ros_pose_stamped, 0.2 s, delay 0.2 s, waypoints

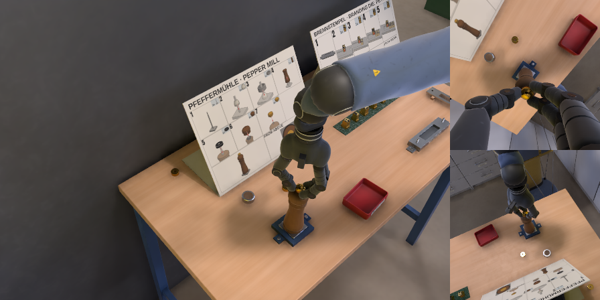R 644 -217 186, -1 0 -100, -85 -53 0, 10, tips 0 -17 175, 15 17 177, -15 15 177. Base. Camera 237 337 1034, 53 -43 -73, -63 -77 -1
pose: {position: {x: 0.6436, y: -0.2170, z: 0.1858}, orientation: {x: -0.876, y: 0.482, z: 0.004, w: 0.000}}
gripper: {position: 0.0104}
thumb: {thumb_x: 0.0000, thumb_y: -0.0170, thumb_z: 0.1753}
index: {index_x: 0.0152, index_y: 0.0171, index_z: 0.1770}
middle: {middle_x: -0.0152, middle_y: 0.0147, middle_z: 0.1765}
base: {forward: 0.0000, left: 0.0000, turn_left: 0.000}

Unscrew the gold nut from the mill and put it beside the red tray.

pose: {position: {x: 0.6437, y: -0.2160, z: 0.1865}, orientation: {x: -0.961, y: 0.277, z: 0.004, w: 0.000}}
gripper: {position: 0.0000}
thumb: {thumb_x: 0.0000, thumb_y: 0.0050, thumb_z: 0.1651}
index: {index_x: 0.0152, index_y: -0.0037, index_z: 0.1681}
middle: {middle_x: -0.0152, middle_y: 0.0007, middle_z: 0.1705}
base: {forward: -0.0004, left: 0.0001, turn_left: 0.000}
